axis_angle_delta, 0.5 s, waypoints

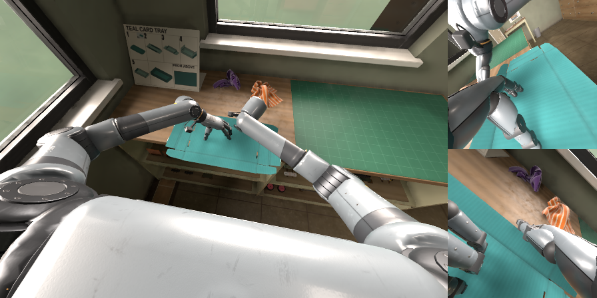R 601 -12 808, -18 0 -98, 98 0 -18, 0, tips 67 95 80, 27 81 104, 6 85 111, -16 79 105. L 519 115 818, -4 -7 -100, -26 96 -5, 96, tips 17 13 122, 29 -106 123, 6 -106 125, -18 -107 121. Base. Head 10 60. Camera 112 12 1423, 49 9 -87, 17 -98 0

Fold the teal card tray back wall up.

right position: 0.3 0.1 0.3; rotation: -0.08 -0.99 0.14 0.5; index: 0.0 -0.3 -0.2; middle: 0.0 0.0 0.1; ring: 0.0 -0.3 -0.2
left position: -0.2 0.1 -1.8; rotation: 0.48 0.88 0.00 3.2; thumb: -0.1 -0.1 0.1; index: 0.0 0.0 0.0; middle: 0.0 -0.8 0.0; ring: 0.0 0.0 0.0
base: 0.0 0.0 0.0
head: -0.1 -0.1
